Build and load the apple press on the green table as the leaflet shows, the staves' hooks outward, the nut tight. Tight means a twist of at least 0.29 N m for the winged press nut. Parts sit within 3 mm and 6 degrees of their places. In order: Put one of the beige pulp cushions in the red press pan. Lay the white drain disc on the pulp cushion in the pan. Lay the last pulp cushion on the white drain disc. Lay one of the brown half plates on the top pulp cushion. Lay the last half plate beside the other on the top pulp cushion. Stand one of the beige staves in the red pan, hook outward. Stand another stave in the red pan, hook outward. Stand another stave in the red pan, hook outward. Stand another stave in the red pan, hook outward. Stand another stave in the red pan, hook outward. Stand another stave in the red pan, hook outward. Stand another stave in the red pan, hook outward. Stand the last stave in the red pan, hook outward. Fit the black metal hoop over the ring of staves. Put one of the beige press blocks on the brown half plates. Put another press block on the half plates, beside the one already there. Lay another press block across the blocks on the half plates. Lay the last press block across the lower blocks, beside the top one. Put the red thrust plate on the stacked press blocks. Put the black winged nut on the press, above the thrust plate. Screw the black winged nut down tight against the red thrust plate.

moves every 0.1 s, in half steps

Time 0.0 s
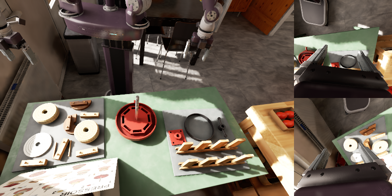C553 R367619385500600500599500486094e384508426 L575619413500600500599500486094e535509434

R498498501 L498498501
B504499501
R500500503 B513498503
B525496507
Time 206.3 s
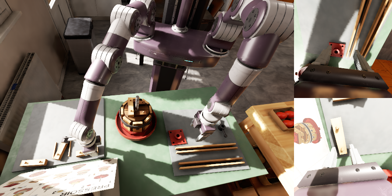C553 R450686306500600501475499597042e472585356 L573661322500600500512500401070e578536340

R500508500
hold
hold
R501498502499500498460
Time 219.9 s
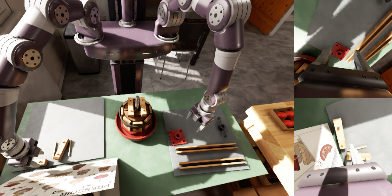C553 R395677291500600500491500600042e413571339 L573661333500600500550500413070e561541361

R502542499
R500542500
R500534500
R500522503
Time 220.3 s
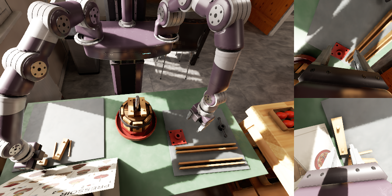C553 R395686291500600500491500600042e413581339 L573661333500600500550500413070e561541361

R500508503
hold
hold
R501498502500500500460
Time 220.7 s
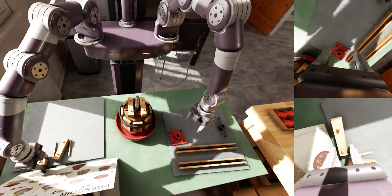C553 R395687291500600500491500600039e413582339 L573661333500600500550500413070e561541361

R501498502500500500460
R501498502500500500476
hold
R500494503
R500482503
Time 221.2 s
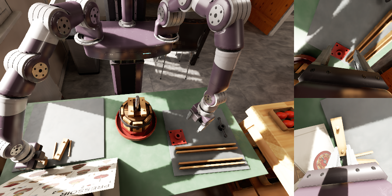C553 R395687291500600500491500600024e413582339 L573661333500600500550500413070e561541361

R501468502
R501462502
R501466504
R500478503
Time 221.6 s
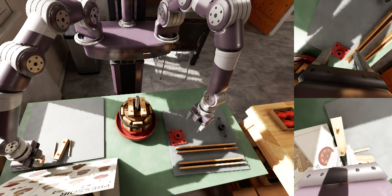C553 R395681291500600500491500600024e413575339 L573661333500600500550500413070e561541361

hold
hold
hold
R520488510
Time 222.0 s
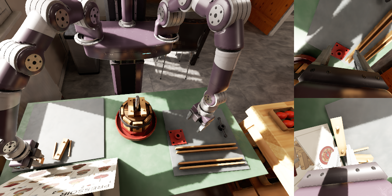C553 R395679291500600500491500600024e413575339 L573661333500600500550500413070e561541361

R542476519
R564462524
R579454531
R585452536
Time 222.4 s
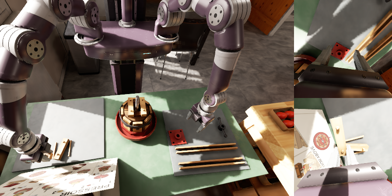C553 R407672295499600499491501600024e420562339 L573661333500600500550500413070e561541361

R585454536
R587456535
R585458533
R587460532
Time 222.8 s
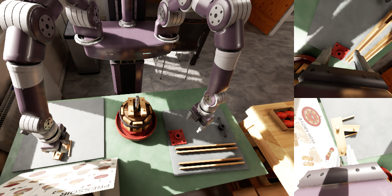C553 R426663302499600499491501600024e432548343 L573661333500600500550500413070e561541361

R590462532
R589464538
R589464541502498499500
R588464536
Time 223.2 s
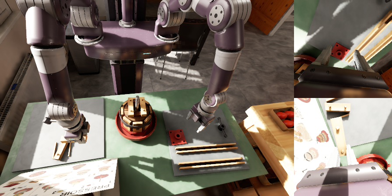C553 R443656309499600499491501600024e444539348 L573661333500600500550500413070e561541361

R590462532
R592462538
R593462543
R591460544502498496500
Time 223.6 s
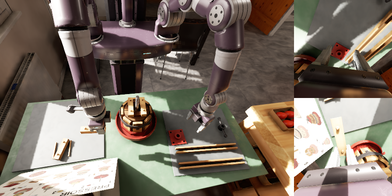C553 R466647317499600499491501600024e456531355 L573661333500600500550500413070e561541361

R588460543
R587462545
R585464546
R584466544
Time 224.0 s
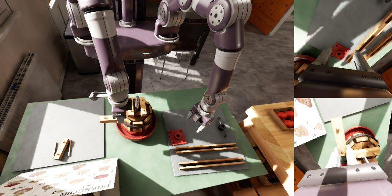C553 R485639327500600499490501599024e466525363 L573661333500600500550500413070e561541361

R582468545e535490536
R579474548
R574480547502498499500
R560488540
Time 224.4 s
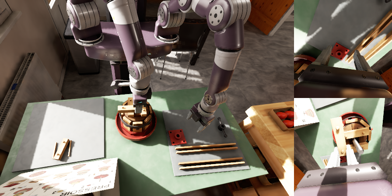C553 R503633337500600500489500599024e473523371 L574661333500600500550500413070e561541362

R546498531
R526506518
R512512509
R501510504
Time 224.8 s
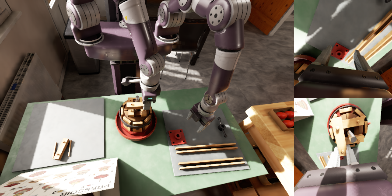C553 R510635341500600500489500599024e477524372 L574662333500600500550500413070e561541362

hold
hold
hold
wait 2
R497498500
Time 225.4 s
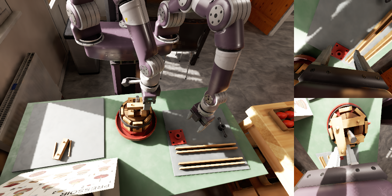C553 R510635341500600500489500599024e478524372 L574661333500600500550500413070e561541362

hold
hold
hold
R496506498
R494512495
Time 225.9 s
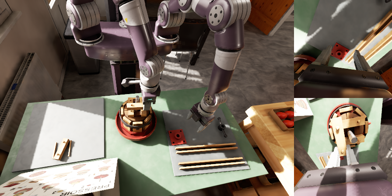C553 R510636340500600500489500599024e478525372 L574661333500600500550500413070e561541362

R495512496
R497508500
R498504501
R497502502
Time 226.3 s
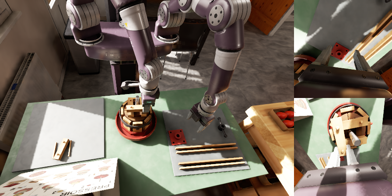C553 R509638339500600500489500599024e478527371 L574662333500600500550500413070e561541362

R497500502
hold
hold
R498498504
hold
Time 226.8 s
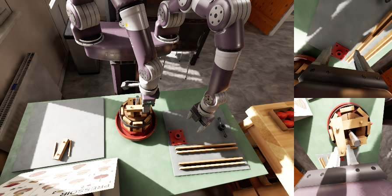C553 R509639340500600500489500599024e478527371 L574662333500600500550500413070e561541362

R498498504
hold
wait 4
R498502501
R498504501
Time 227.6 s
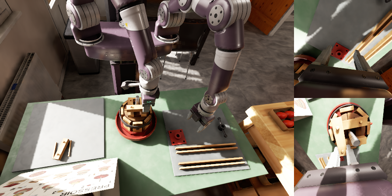C553 R509639340500600500489500599024e478527371 L574661333500600500550500413070e561541362

R496506501
R494508502
R495508504
R495508504
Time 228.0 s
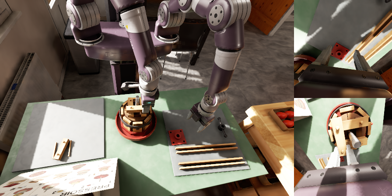C553 R509640340500600500489500599024e479528370 L574661333500600500550500413070e561541362

R495510504
R497504502
hold
hold
R497500502500500500514
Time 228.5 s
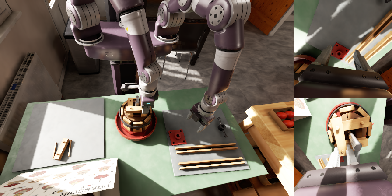C553 R509642340500600500489500599024e479529370 L573661333500600500550500413070e561541362

R497498502500500500507
R498498501
hold
hold
hold
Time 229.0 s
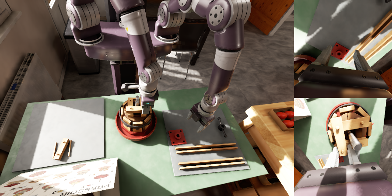C553 R509642340500600500489500599031e479529370 L574661333500600500550500413070e561541362

R497476502
R496454501500502500500
R491448492500506500500
R484452482500514500511
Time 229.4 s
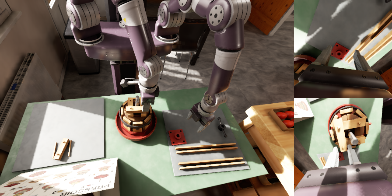C553 R508634339500600500491500600031e476524372 L574661333500600500550500413070e561541362

R465468467500528500500
R446486453500538500500
R430504448500546500500
R418518449500550503500
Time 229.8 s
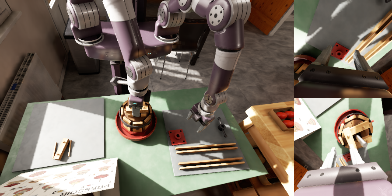C553 R498631330501600500518500598042e470522368 L574662333500600500550500413070e561541362

R411528452500550503500
R411534455498548501500
R409538459498548501500
R408540462498548501500
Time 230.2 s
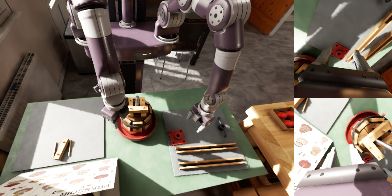C553 R478638319500600501554499584042e461526359 L573661333500600500550500413070e561541362

R409540466498546501500
R410538468498544501500
R410538471498544501500
R411540472498542501500
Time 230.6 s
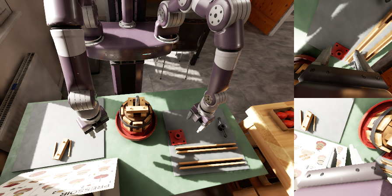C553 R459647312501600501579499561042e451532351 L573661333500600500550500413070e561541362

R409544473500542503500
R411546472500542503500
R411550475498542501500
R408554475498542501500
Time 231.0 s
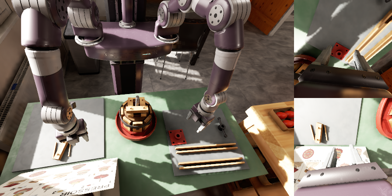C553 R439657306501600501595499533042e439542345 L573661333500600500550500413070e561541362

R407550477498540501500
R409546479500540503500
R417540480498538504500
R427534483497532502500
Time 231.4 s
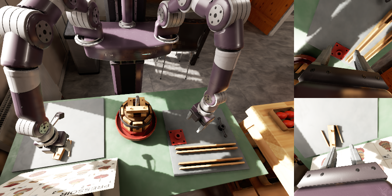C553 R420668300500600501600500503042e427554340 L573661333500600500550500413070e561541362

R444528485498526501500
R460526487498520501500
R480524493
R496518501
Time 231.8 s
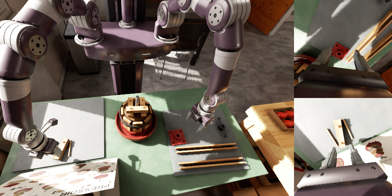C553 R410674297501600501599499488042e421562339 L573661333500600500550500413070e561541362

R502508503
hold
R501500502
hold
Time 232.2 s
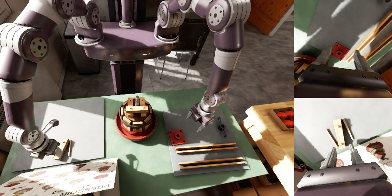C553 R411675297500600500599500488042e421563339 L573661333500600500550500413070e561541362

R500500503500502500500
R498512504
R496528505
R495538504
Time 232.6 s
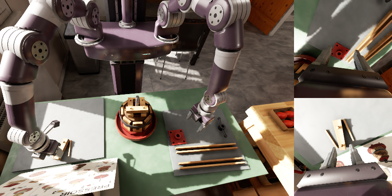C553 R410679298500600501599500487042e421566339 L573661333500600500550500413070e561541362

R497538502498502501500
R500530503
R501522502
hold
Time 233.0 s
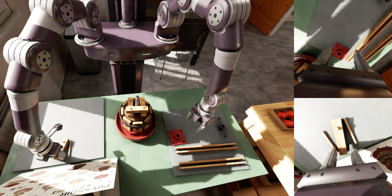C553 R410686298500600500599500487042e421573338 L573661333500600500550500413070e561541362

hold
R500498503
R500498503500500500460
R500498503500500500460
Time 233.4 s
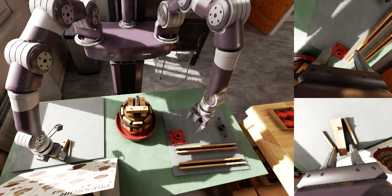C553 R410686298500600500599500487030e421573338 L573661333500600500550500413070e561541362

R501498502500500500470
hold
R501496502e502506506 Le502502499
R498482501
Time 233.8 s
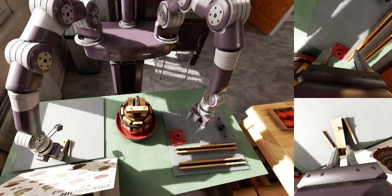C553 R410686298500600500599500487023e421573339 L573661333500600500550500413070e561541362

R498468501
R498464501
R500470503
R501482502
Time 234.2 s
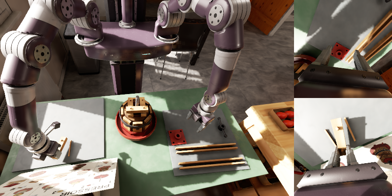C553 R409680298500600500599500487023e421567339 L573661333500600500550500413070e561541362

hold
hold
hold
hold
hold
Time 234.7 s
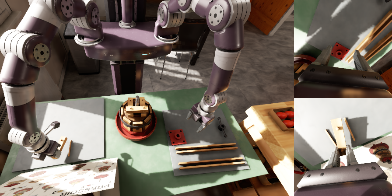C553 R409679298500600500599500487023e421567339 L573661333500600500550500413070e561541362

R501496504
hold
R502498503
hold
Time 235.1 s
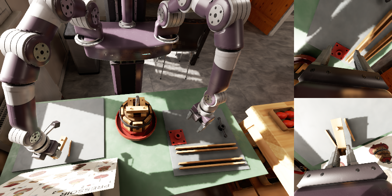C553 R410679298500600500599500487023e421567339 L573661333500600500550500413070e561541362

hold
hold
R514486512500508500500
R531472524500516500500
R545456536500522500500
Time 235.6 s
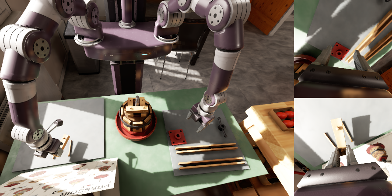C553 R413676300500600500598500481023e423562340 L573661333500600500550500413070e561541362

R555448549500528500500
R564446557502532499500
R568446559502532499500
R566446558502532499500
